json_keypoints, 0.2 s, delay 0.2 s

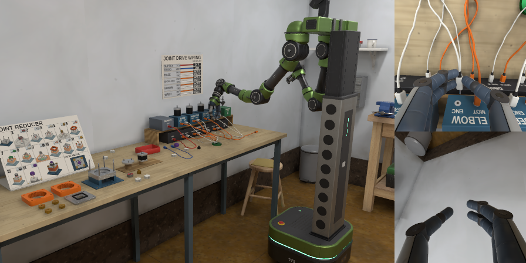R 493 -495 1170, 69 -41 -59, 34 91 -23, 25, tips 0 -21 145, 12 20 146, -12 20 146. L 665 257 949, 1 1 -100, 3 100 1, 6, tips 0 11 143, 12 -11 145, -12 -13 146. Base. Camera -945 2137 1443, 67 -71 -24, -73 -69 0
{"right": {"points": [409.7, -445.2, 1240.9, 485.0, -514.9, 1174.9, 500.2, -474.3, 1164.5], "thumb": [0.0, -21.5, 145.4], "index": [11.5, 20.3, 146.5], "middle": [-11.5, 20.1, 146.3]}, "left": {"points": [664.4, 256.4, 1069.3, 665.6, 270.2, 949.4, 664.8, 244.4, 949.2], "thumb": [0.0, 11.1, 143.2], "index": [11.5, -11.0, 145.3], "middle": [-11.5, -12.7, 145.9]}, "base": [0.0, 0.0, 0.000]}

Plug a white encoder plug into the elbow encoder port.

{"right": {"points": [409.4, -445.2, 1241.0, 484.9, -514.8, 1175.0, 500.0, -474.4, 1164.6], "thumb": [0.0, -21.3, 145.3], "index": [11.5, 20.3, 146.9], "middle": [-11.5, 20.2, 146.3]}, "left": {"points": [665.5, 255.1, 1070.0, 666.7, 266.0, 950.1, 666.0, 246.0, 949.9], "thumb": [0.0, 1.4, 139.0], "index": [11.5, -3.2, 142.3], "middle": [-11.5, -2.7, 141.9]}, "base": [0.1, 0.2, 0.000]}
